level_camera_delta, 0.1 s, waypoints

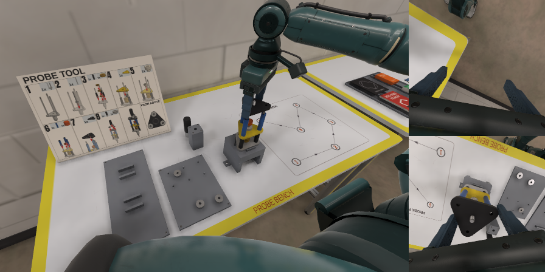R 132 313 422, 0 100 0, -56 0 -83, 76. L -433 389 -14, 0 100 0, -74 0 -68, 110. Base. Head -26 46. Camera 1357, 0 72 70, 100 0 0

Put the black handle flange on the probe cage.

R500503500500500500490 L500499500500501500500 B500500500 E499500
